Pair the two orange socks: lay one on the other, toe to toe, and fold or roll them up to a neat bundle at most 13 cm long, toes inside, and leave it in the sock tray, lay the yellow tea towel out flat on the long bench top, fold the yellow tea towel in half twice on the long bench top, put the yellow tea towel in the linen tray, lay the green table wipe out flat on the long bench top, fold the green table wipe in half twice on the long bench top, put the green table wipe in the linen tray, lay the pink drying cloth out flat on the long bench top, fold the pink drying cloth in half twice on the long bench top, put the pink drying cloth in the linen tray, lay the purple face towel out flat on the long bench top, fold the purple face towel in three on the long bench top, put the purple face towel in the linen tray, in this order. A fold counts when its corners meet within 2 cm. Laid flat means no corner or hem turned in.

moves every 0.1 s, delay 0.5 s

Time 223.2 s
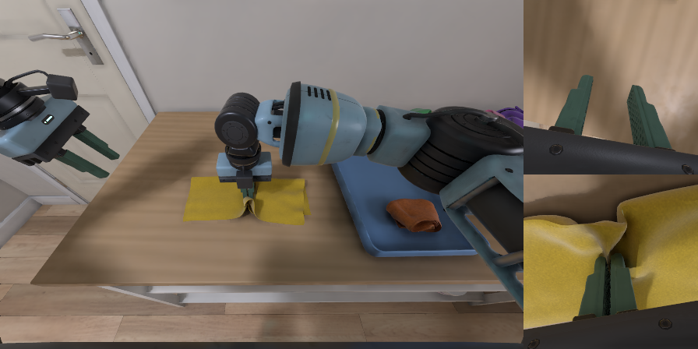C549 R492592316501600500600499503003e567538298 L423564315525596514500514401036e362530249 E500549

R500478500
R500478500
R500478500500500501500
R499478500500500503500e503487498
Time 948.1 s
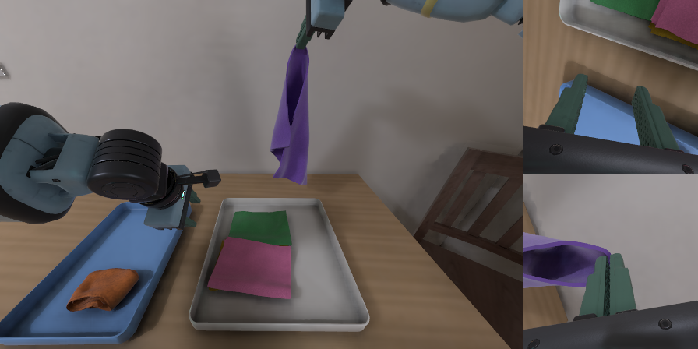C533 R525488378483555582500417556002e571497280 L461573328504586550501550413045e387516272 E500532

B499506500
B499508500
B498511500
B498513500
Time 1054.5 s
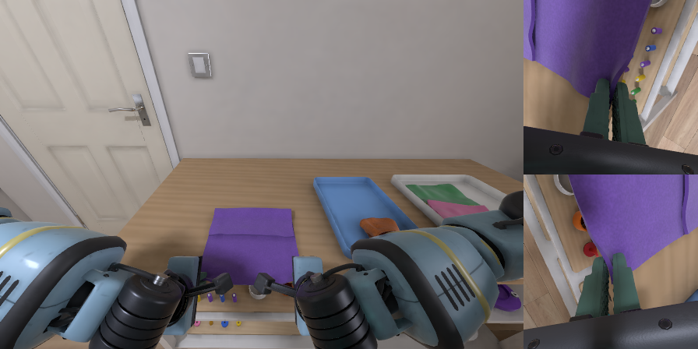C533 R523605306498580561500439580003e596545289 L466606307502580560500560420003e394531282 E500532

R499492500496500500500 L500493500496500500500
R500490501494500500500 L500491501494500500500
R500489501493500500500 L500490502493500500500
R500489503493500500500 L500488504493500500500
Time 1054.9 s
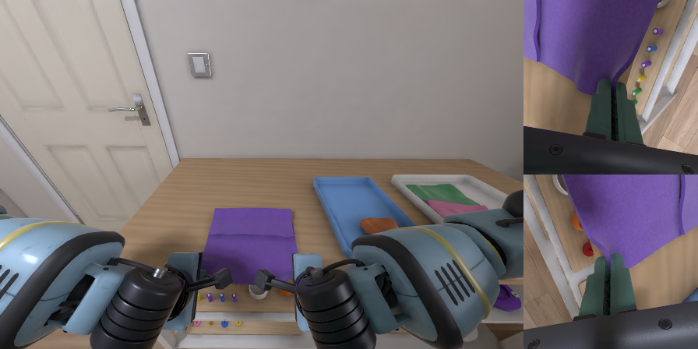C533 R523605307498580560500440580003e597545289 L466605308502580560500560420003e393530281 E500532

R500489506493500500500 L499489505493500500500
R501491508493500500500 L500490507493500500500
R501492508494500500500e502491498 L500492507493500500500
R500494507495500500500 L500494507495500500500
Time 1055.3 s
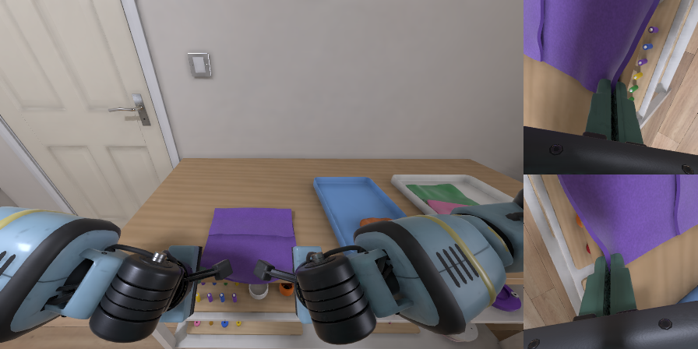C533 R523601307498584554500446584003e598542288 L466601308502584554500554416003e392527280 E500532

R499496505497500500500 L500496505497500500500
L500498503
R500499501
hold
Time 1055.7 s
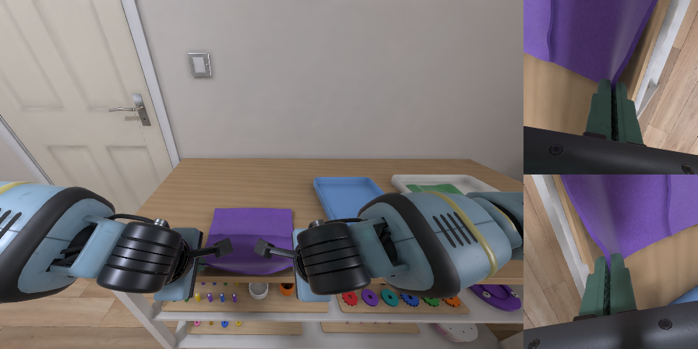C533 R523597310498589545500455589003e599538287 L466597311502589545500545411003e391524278 E500532

hold
hold
R500497502498500500500 L500498502498500500500
R500494505496500500500 L500495505496500500500
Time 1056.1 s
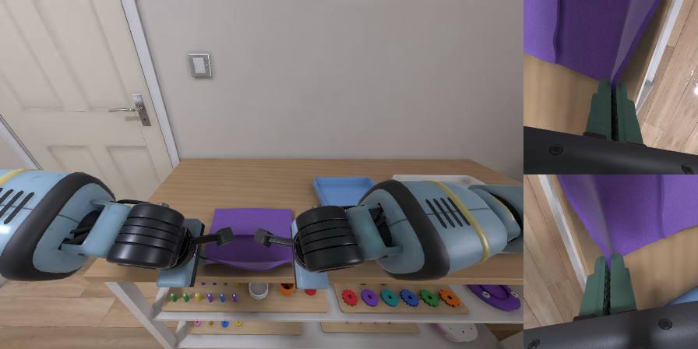C533 R523596311498590543500457590003e599538287 L466596313502590543500543410003e391523278 E500532

R500492508495500500500 L500491508495500500500
R501490510494500500500 L500489510494500500500
R501489511493500500500 L500489511493500500500
R501490512493500500500 L499490512493500500500
R500490513493500500500 L499490512494500500500
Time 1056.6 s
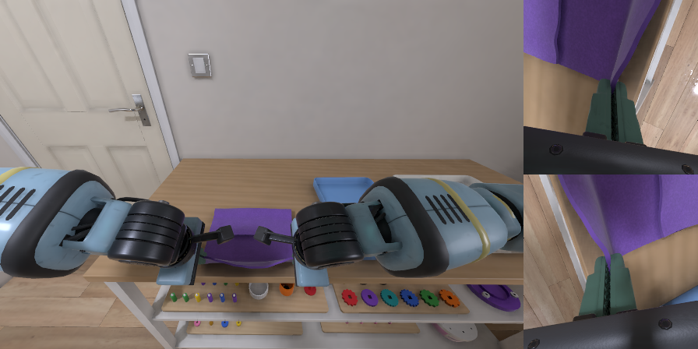C533 R523594313499592540500460592003e599537287 L466595314502592539500539408003e392523278 E500532

R500490513493500500500 L499490511494500500500
R500489512494500500500 L500490511493500500500
R500489512494500500500 L500490511493500500500
R500489513493501500500 L500490511493500500500
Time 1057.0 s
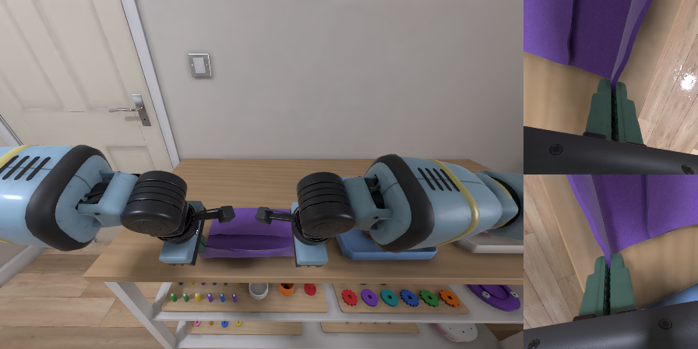C533 R523590318498595530500470595003e599535287 L465590319502595530500530405003e393521278 E500532

R500489513493501500500 L499490512493500500500
R500491513493500500500 L499491513493500501500
R500492514493500500500e489495503 L500493513493500501500e512497506
R501495515493500500500 L500496514493500500500
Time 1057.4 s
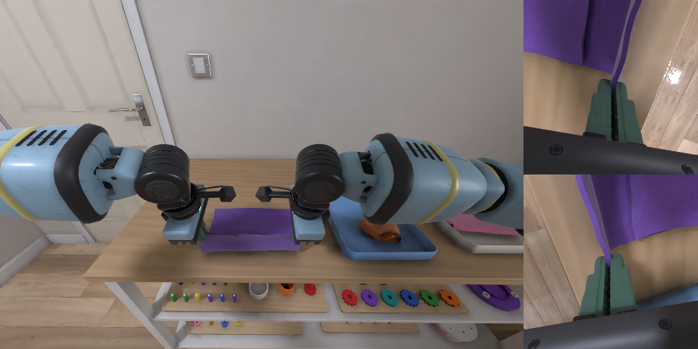C533 R523585323498598521500479598003e596534288 L465586324502598521500521402003e395520279 E500532

R500498514493500500500 L499498515493500500500
R500503514493500500500 L500502515493500500500
R500504514494500500500 L500504515493499500500
R501506515494500500500 L500505515494499500500
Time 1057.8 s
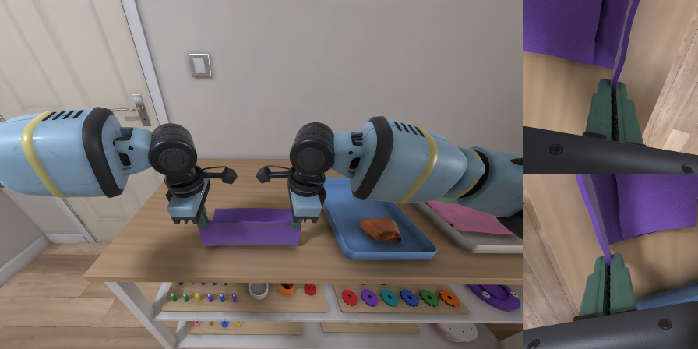C533 R523581328498599511501489599003e592533290 L465582328502599511500511401003e399520282 E500532

R500507515494500500500 L501505515494500500500
R499507515494500500500 L500506515494500500500
R499507514495500500500 L500508514495500501500
R500509513496500500500 L500510513496500500500
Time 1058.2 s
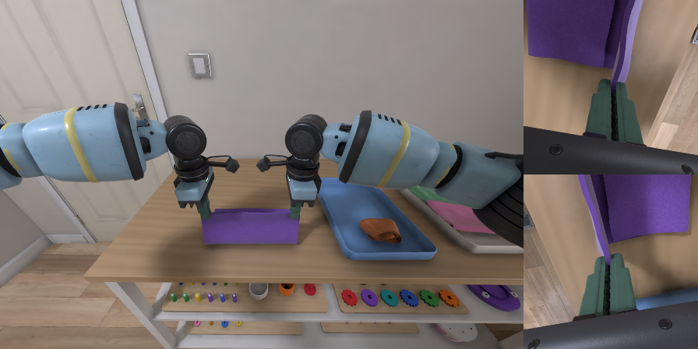C533 R523582335498600501500499600003e587534292 L465583335502600501500501400003e405522285 E500532

R500510512496500500500 L500511512496500500500
R500511511496500500500 L500512512496500500500
R499512510496500499500 L501513512496500501500e519508506
R499512511497500499500e481504502 L500512512497500500500
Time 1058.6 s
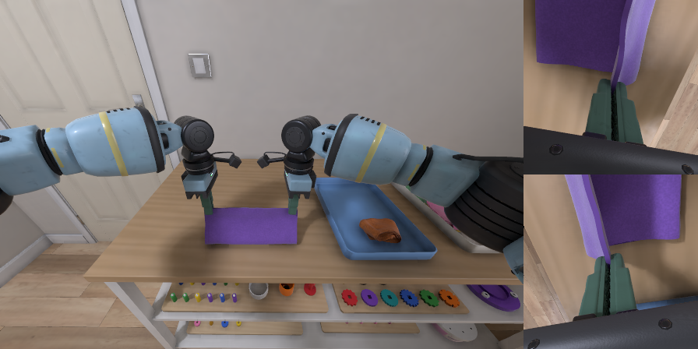C533 R523585341498600492500508600003e579536294 L465585341502600492500492400003e412526289 E500532

R500511511497500500500 L500510512497500500500
R501509512 L500510512
R501513510498500500500 L501512511498500500500
R501509509 L501509509498500500500
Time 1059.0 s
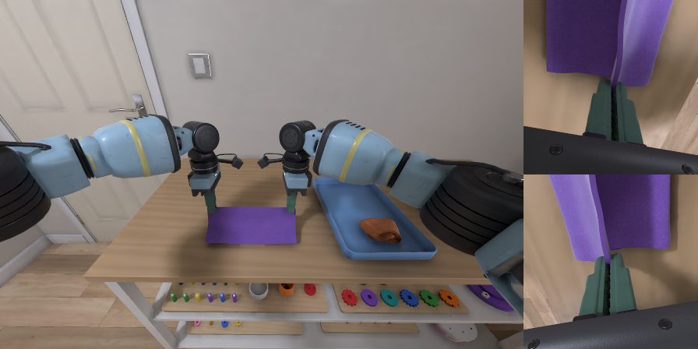C533 R523589346498599486500514599003e572539295 L465590346501599486500486401003e419530292 E500532

R500505506499500500500 L500506506
R500502502 L500503503
R500501500
hold
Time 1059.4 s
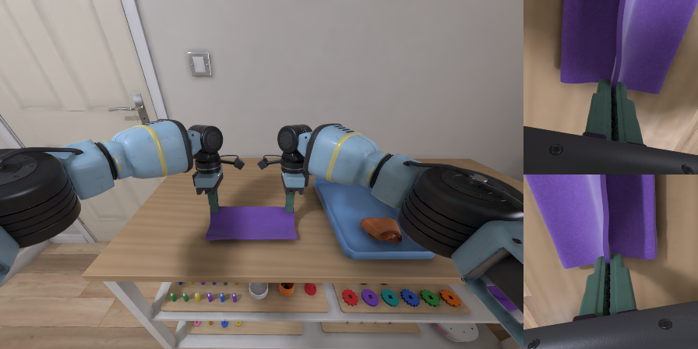C533 R523593351498598482500518598003e563541295 L465594351502598482500482402003e427534294 E500532

hold
hold
hold
R500501502 L499500502
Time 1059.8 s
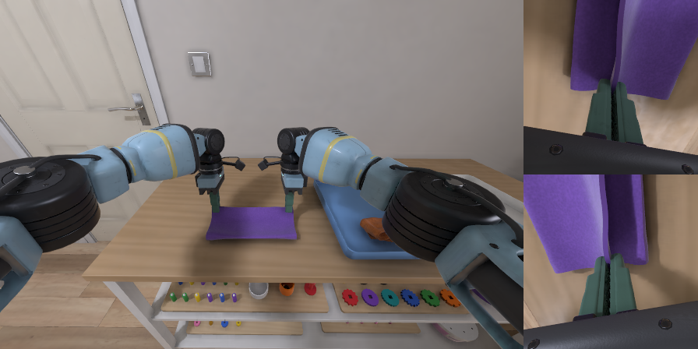C533 R523594352498598482500518598003e560542295 L466596353502598482500482402003e431536295 E500532

R500502505 L499502504
R500504506501500500500 L499504504501500500500
R501505507 L499505505
R501506507502500499500 L499506505502500500500
R500507506503500499500 L500507505503500500500
R500506504503500500500 L500505504
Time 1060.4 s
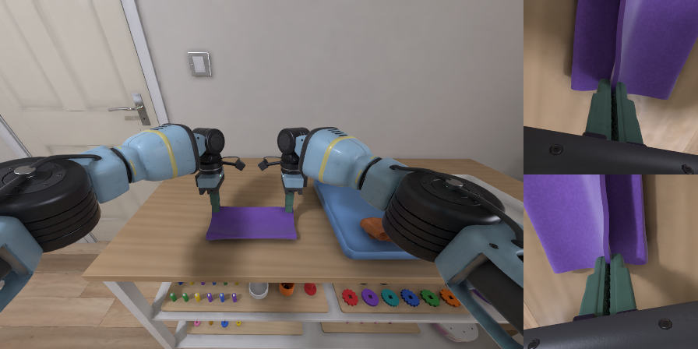C533 R523595353498598482500518598003e558542295 L465596354502598482500482402003e432537295 E500532

R500504503 L501503503502500500500
hold
hold
L499500500
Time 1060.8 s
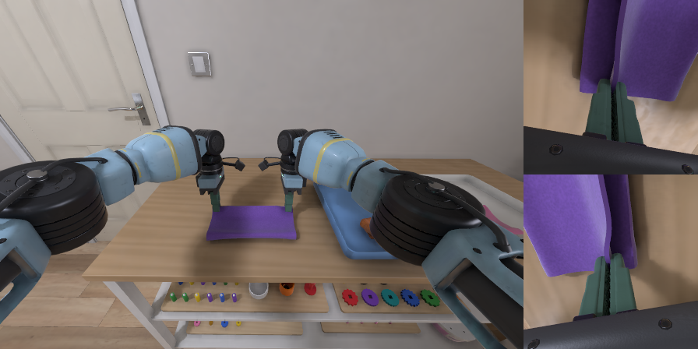C533 R523597356498599484500516599003e555543295 L465598356502599484500484401003e432538295 E500532

hold
hold
R501499500501500500514 L500500500500500500515
R501498500503500500533 L500499501502500501533
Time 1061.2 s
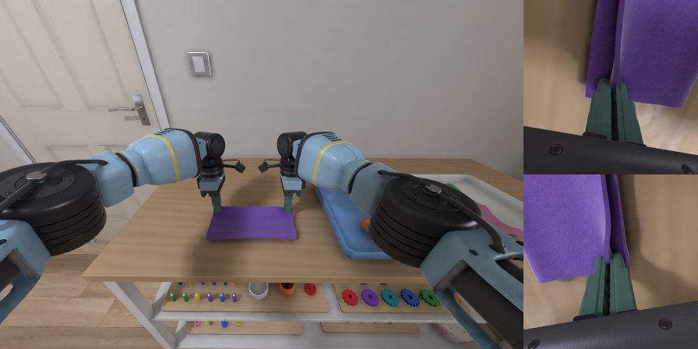C533 R523598357498599486500514599003e555544295 L465599357502599487500487401003e432538295 E500532

R501498502505500500500 L500498502504500501500
R501498502506500500523 L498498502506500500520
R505498503506500500500 L493498503507500499500
R511497503506500500500 L489497503507500500500
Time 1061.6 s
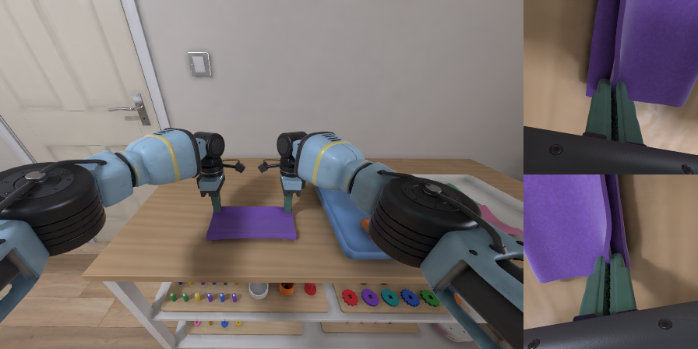C533 R523598357498599487500513599003e556544295 L465599357502599487500487401006e431538295 E500532

R515495502505500500500 L486494501505500500500
R516493500503500500510 L485493500503500500510
R512492497 L488492499
R507492495500500500517 L493491496500500500517
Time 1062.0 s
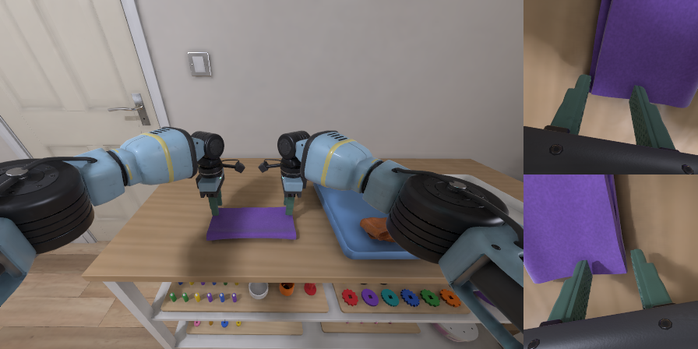C533 R524598358498600495500505600040e564543295 L464599358501600495500495400040e425536294 E500532

R505490492 L496489493
R504489490500500500519e515490497 L497487490500500500519e489487495
R501488488 L499488487
R499489486500500501514 L501490486500500499514
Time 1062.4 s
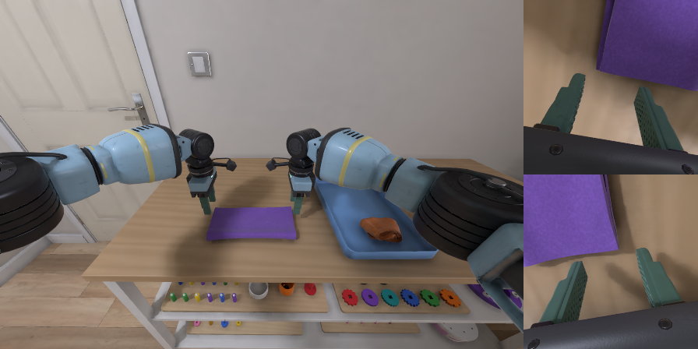C533 R530595358498600500500500600050e574541295 L458596358501600501500501400050e418533292 E500532

R496491485 L504491485
R495495485500500501505 L506493486499500500505
R494496489 L505496489499500500500
R496498494 L503498493
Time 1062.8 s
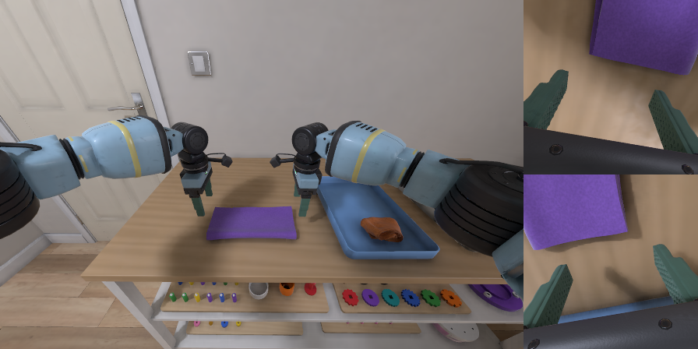C533 R532589353499600500500500600083e579536293 L457590354501600501500501400083e413528290 E500532

R498499497499500500500
R499500499 L501500499
hold
hold
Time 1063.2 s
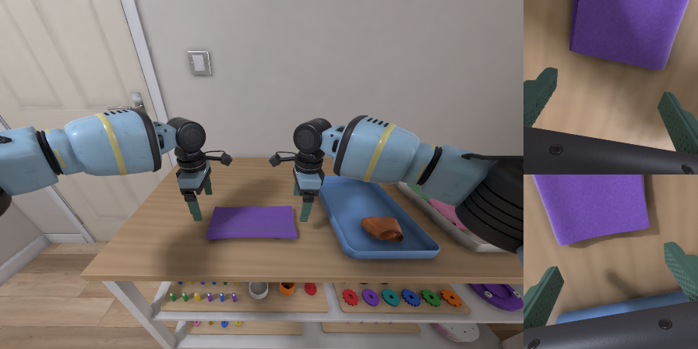C533 R530586347497600501500499600100e584535292 L459587348502600500500500400100e410525288 E500532

hold
B496500500
B483500500
B469500500
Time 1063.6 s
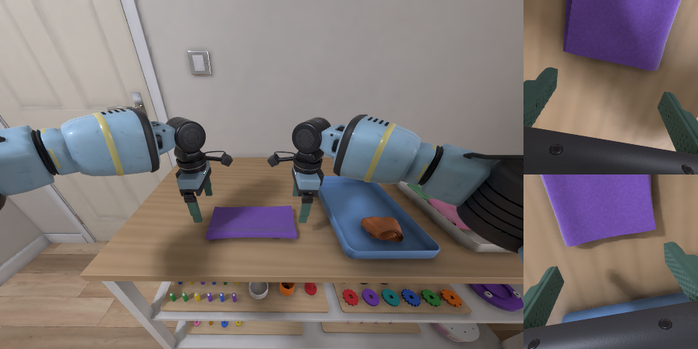C533 R529586346497600500500500600100e584535292 L459586347502600500500500400100e409525288 E500532

B460500499
B463500499
B477500500
hold
hold
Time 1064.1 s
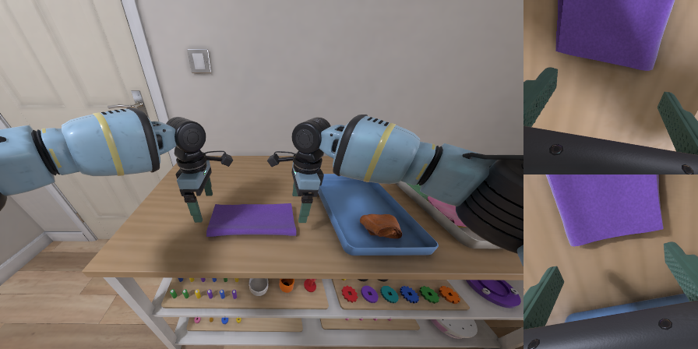C533 R529586346497600500500500600100e584535294 L459587347502600500500500400100e409525290 E500532

hold
hold
hold
hold
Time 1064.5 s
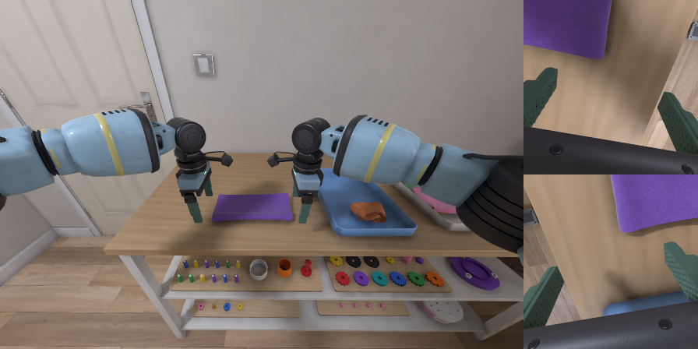C533 R529586347497600501500499600100e584535293 L459586347502600501500501400100e409525289 E500532

hold
R493503502500500500489 L507504501500500500489
R487506503501500500475 L513507503501500500475
R484510504 L514511504
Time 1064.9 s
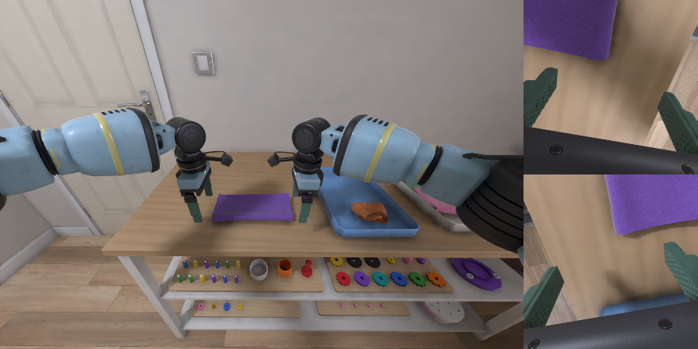C533 R529586347497600500500500600100e584535292 L459586347502600500500500400100e409525288 E500532

R486512505501500499478 L512513504501500501478
R490515505501500499500 L509515504
R496516505502500500490 L505517505502500500490
R498518504 L502518504
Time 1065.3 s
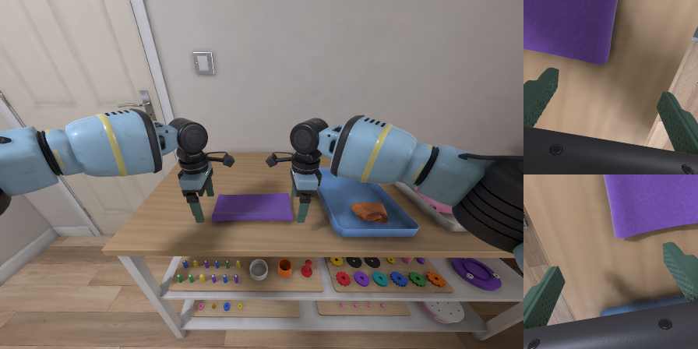C533 R526587347497600501500499600083e581535293 L462588348502600501500501400083e411526289 E500532

R499518503502500500500 L501516504502499500500
R500515502 L500513503
R501510501 L500511500e501502501
R501508501e499501500 L500508500
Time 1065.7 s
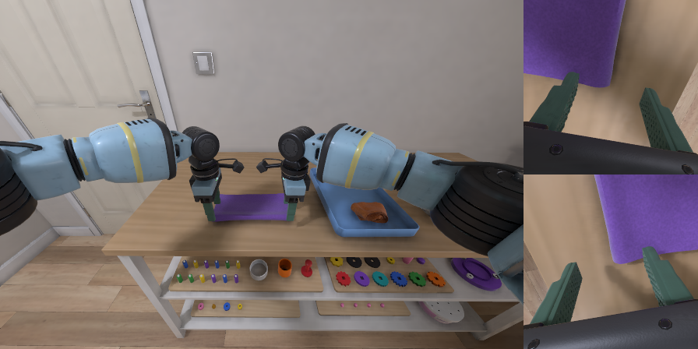C533 R522593349498600502500498600052e577539294 L466594350502600502500502400052e415530291 E500532

R500507500 L500505500
L500504500
R500505499 L500505498
R500502496 L500502495
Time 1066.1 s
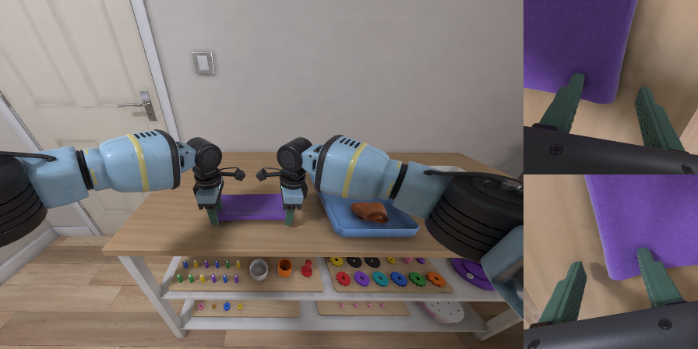C533 R522600350498600504500496600052e577542294 L466601350501600504501504400052e415532291 E500532

R500501491 L499501491
R500501487 L498501487
R500501484 L498501484
R500501483 L499501483
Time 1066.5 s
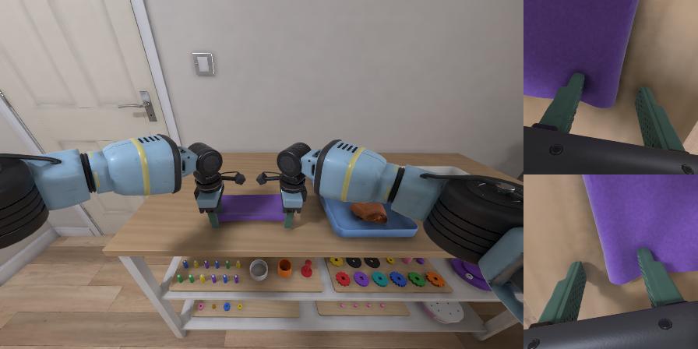C533 R522602350498600505500496600052e576543294 L466603351502600504501504400052e416533292 E500532

R500501482 L500501483
R499501483 L500501482
R499501483 L499501482
R500501482 L499501482
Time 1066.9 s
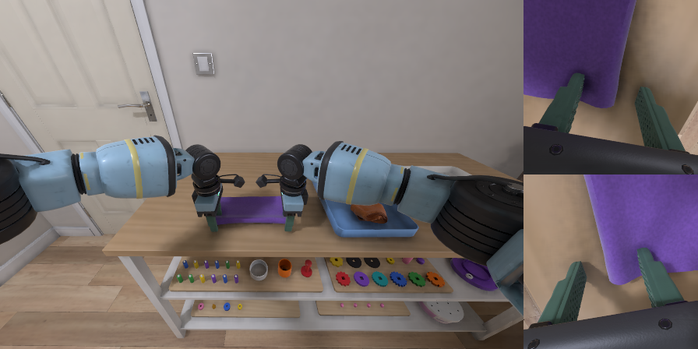C533 R522602345498600505500495600052e580543294 L466603345502600505501505400052e412532290 E500532

R500501481e509496498 L500501482
R500501481 L500501482e492496495
R501501481500500500500 L499502483500500500500
R501501482 L499502483501501500500
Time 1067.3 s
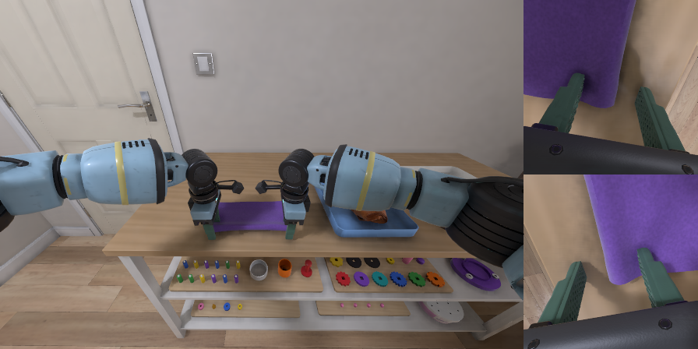C533 R521602339498600505500495600052e585542293 L466603339502600505501505400052e407530288 E500532

R501502482501500500500 L500502482
R501502482 L500502482501500501500
R501502482501500500500 L500502483
R501502482 L500502483501500500500
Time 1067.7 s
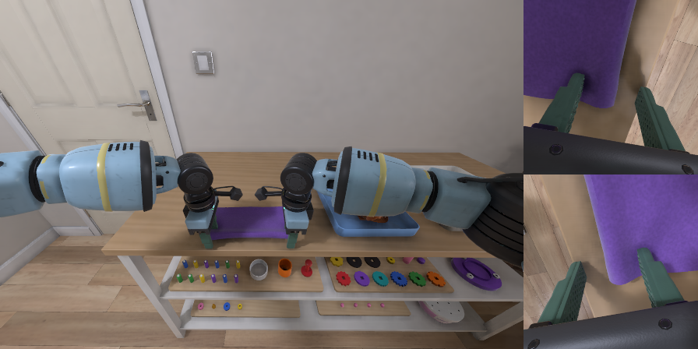C533 R522601331498600506500494600052e589540291 L466602331502600505501505400052e403528286 E500532

R500502482500500499500 L499501483
R500502486500500499500 L499501486500500500500
R500502491500500500500 L500502491
Le502496500
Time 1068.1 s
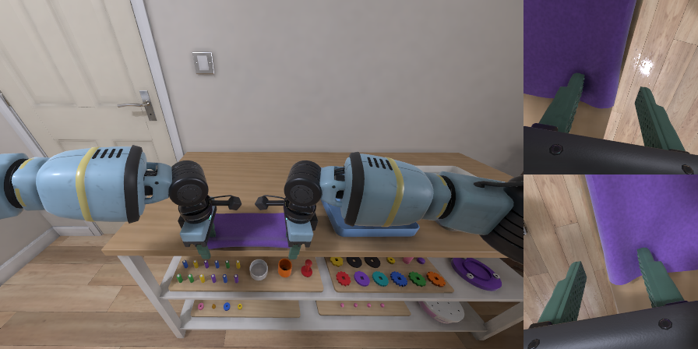C533 R522602323497600508500492600052e593540290 L466602324501600508500508400052e400527284 E500532

R500501498
hold
hold
R500502499505500500500e502496499 L499503499505500500500
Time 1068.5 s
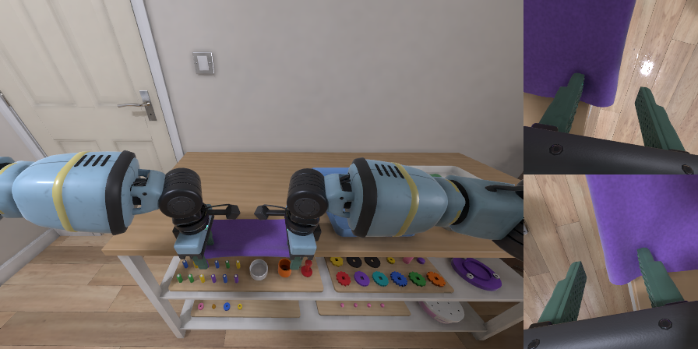C533 R522602318498600510500490600052e595540289 L466602319502600509500509400052e398526283 E500532

R500503499511500500500 L499504499511500500500
R500504499513500500500 L499504499514500500500
R500504500513500500504 L499505499513500501504
R500505500514500499500 L500505500513500500500
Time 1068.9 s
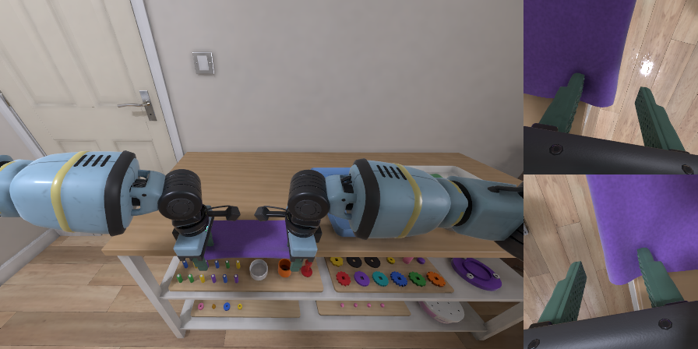C533 R522602318498600510500490600052e595540289 L466602318502600509500509400052e398525283 E500532

R500504501514500499500 L500504500514500500500
R500504501513500500500 L499504501514500500500
R500504501513500500500 L499504501513500500500e500502501
R500504502513500500500 L499504502513499500500
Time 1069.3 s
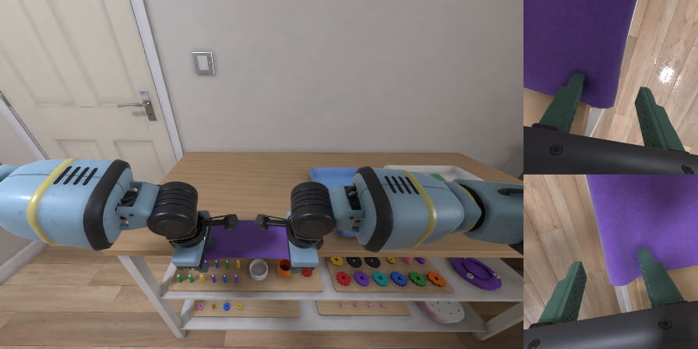C533 R522603317498595530500470595056e597539288 L466604318501595530500530405056e396524281 E500532

R500504502514500500500 L499504502514500500500
R501505502513500500500 L500505502513500500500
R501503502513501500500 L500503502513500500500
R501503502513501500500 L500503502514500500500
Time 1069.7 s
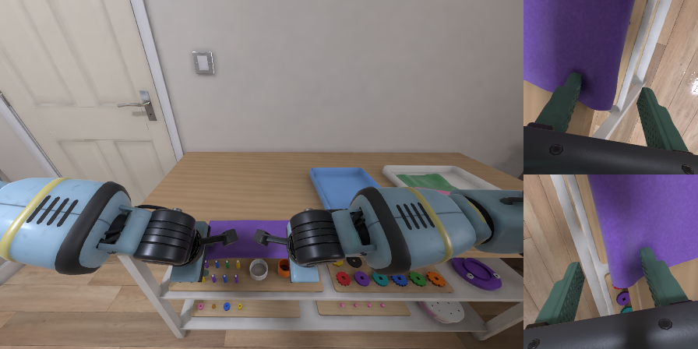C533 R522606318498588547500453588056e597540288 L466606319502588547500547411056e395527281 E500532

R501503502514500500500 L500503502514500500500e505512505
R500503503514500500500e493509504 L500503503513499500500
R500503503513500499500 L500503503513500500500
R500502503513500499500 L499502503514500500500
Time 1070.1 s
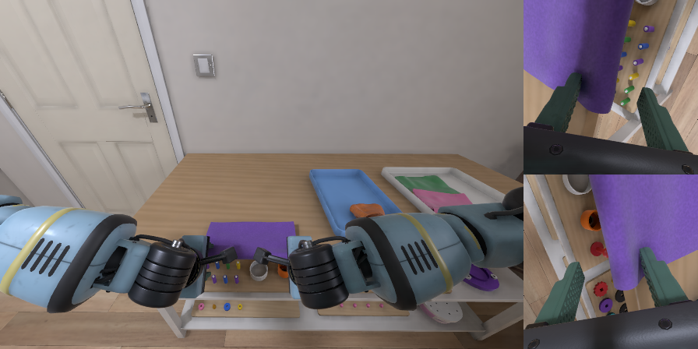C533 R522608319498577564500436577056e596544289 L466609320502577563500563423056e395532283 E500532

R500503503513500500500 L499503503514500500500e503523503
R500502503514500500500 L500503503514500500500e500527502
R500502504514501500500 L500502503513500500500
R500502503514501500500 L500502503513500500500e502526501
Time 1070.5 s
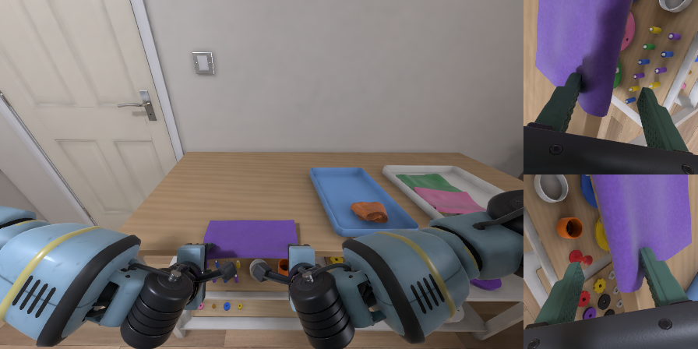C533 R522608320498562578500422562056e593546290 L466608321502563578501578437056e397536284 E500532

R500501503513500500500e489508502 L500502503513500500500e500528498
L499502502508499501500
R500500501502500500500
hold
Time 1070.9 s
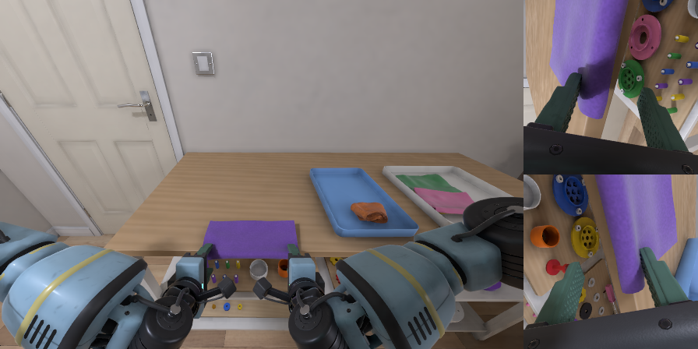C533 R522608321498545589501411545056e590551291 L466608322502545589501589455056e398545285 E500532

L500500500500500500500
hold
R500500500500500499495 L500501500500500500495
R500499501 L500499501
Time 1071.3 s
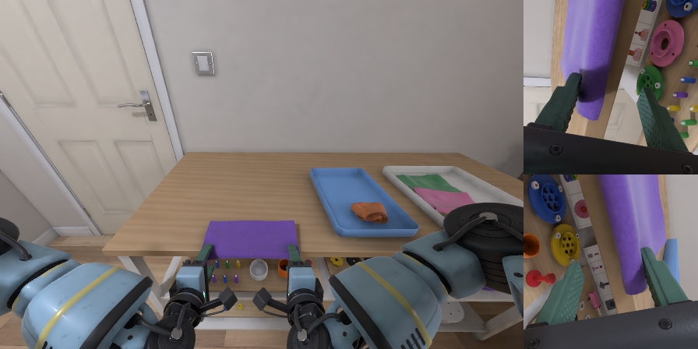C533 R522609322498534594501406534056e587554292 L466609323501534594501594466056e399553285 E500532

R500497502500500500495 L499498501499500500495
R500496502500500500495 L499497501
R500496503500500500495 L500496502499500500495
R501496502500500500495 L500496502500500500500
R501496502499500500495 L500496501500500500495
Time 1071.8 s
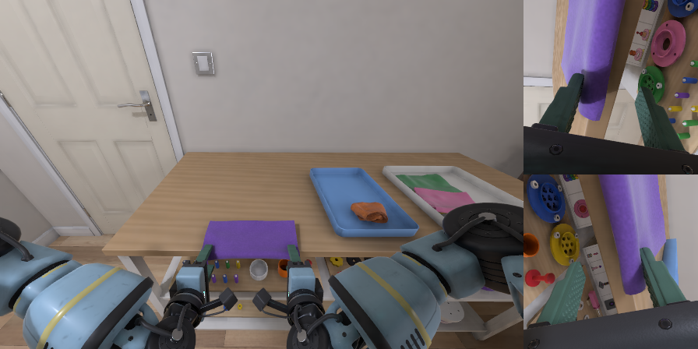C533 R522608322498534594500406534051e587554292 L466608323502533594501594467052e399552285 E500532

R500496501499501500495 L499496501
R500497501500501500495 L499496501500500500495
R500497500500500500495 L500497501
R500497500500500500495 L500497500500500500495
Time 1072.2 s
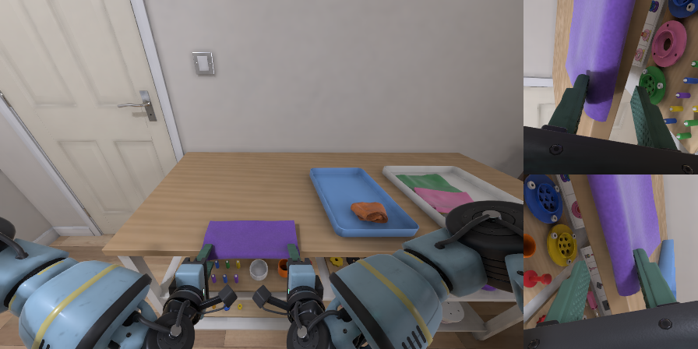C533 R522606322498533594500406533039e587552291 L466607323502534594501594466038e398551285 E500532

R500497500500500500495 L500497500
R500496500500500500495 L500497499500500500495
R500496500500500500495 L500496500
R499497499500500500495 L500496500500500500495
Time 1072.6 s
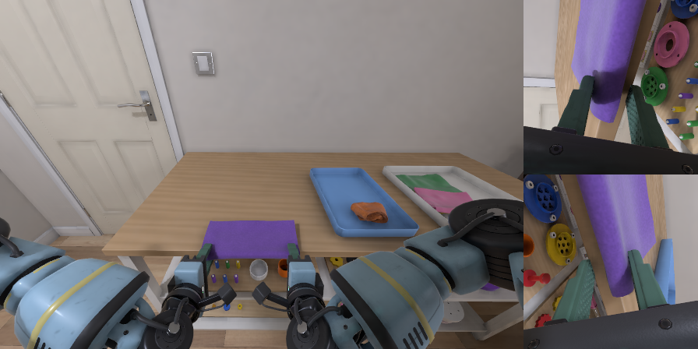C533 R522605323499534594500406534032e588551291 L466605324502534594501594466033e397550285 E500532

R499499499500500500495
R500500500500500500495 L500499500500500500495
R500500500500500500495
L500500500500500500495
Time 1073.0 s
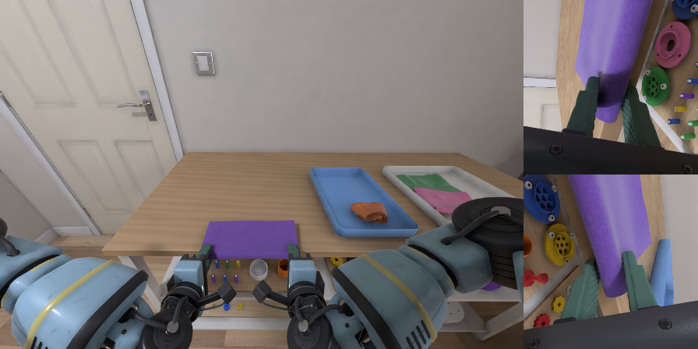C533 R522603323499534594500406534022e588551291 L466604324502534594501594466023e397549284 E500532

R500500500500500500495
hold
R500500500500500500505
R500500500 L500500500500500500496
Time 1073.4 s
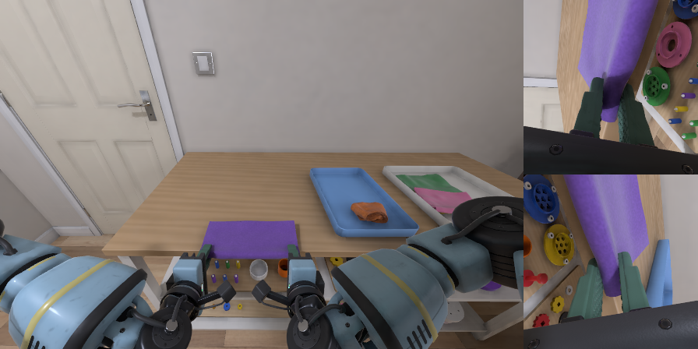C533 R522603323499534594500406534015e588550291 L466603324502534594501594466016e397549284 E500532

L500500500500500500505
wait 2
R501496501 L500496501
R501491502 L500491501
R500487503 L500487502
R500485503e502487500 L500485503
R500483505 L500484505
R500484506 L500484506
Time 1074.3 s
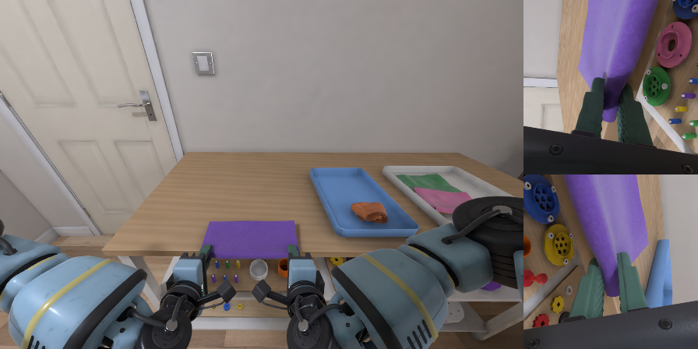C533 R522602323499534594500406534014e588550291 L466602324502534594501594466014e397549284 E500532

R500485507 L500485507e498487499
R500485507 L500485508
R500485508 L500485508
R500485509e503487498 L500484508
